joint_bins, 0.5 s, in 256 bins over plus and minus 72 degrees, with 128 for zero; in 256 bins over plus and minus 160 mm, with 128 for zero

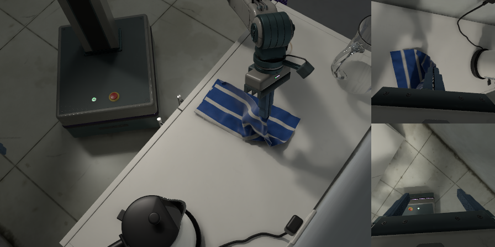R joints 24 0 88 0 -112 0, 600 -239 749, 0 0 -100, 0 -100 0, 110. L joints 35 43 79 47 -91 34, 678 566 942, 46 -8 -89, 56 -75 35, 2. Torso joints 710. Camera 1101 413 1839, -42 -4 -91, 10 99 -9

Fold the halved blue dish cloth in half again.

128 128 128 128 128 128 255 123 133 125 134 137 131 0 128
